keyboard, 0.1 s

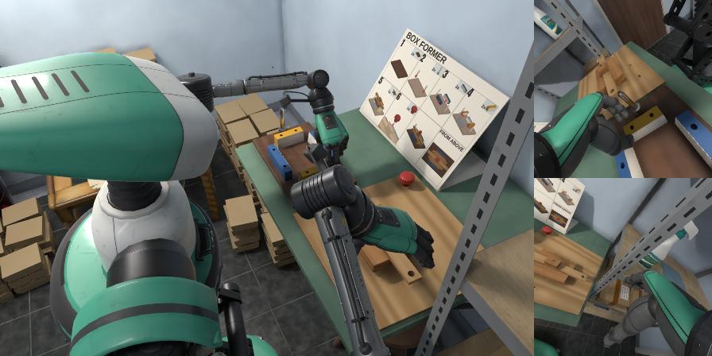R 137 603 409, 0 100 0, 98 0 20, 96, tips 15 -12 123, 21 106 124, 4 106 125, -13 107 122, -28 104 102. L 97 861 914, -5 100 -2, -36 0 93, 32, tips 15 -23 124, 23 -70 125, 6 -71 125, -10 -41 65, -22 -39 59. Base. Camera 1743, -6 71 70, 100 8 0

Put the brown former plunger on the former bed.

L> d4 r13 s9 q4 ring 0 1 0
